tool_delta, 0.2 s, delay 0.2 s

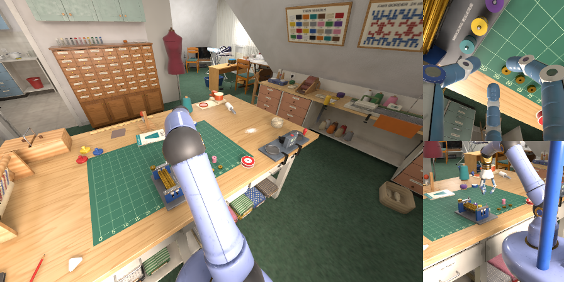R -129 549 588, 0 100 0, 75 0 66, 38, tips 0 -27 147, 23 13 146, -23 13 147. Camera 689, 0 60 80, 100 0 0

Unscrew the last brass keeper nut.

R519470498500500535501t500500500i500500500m500500500
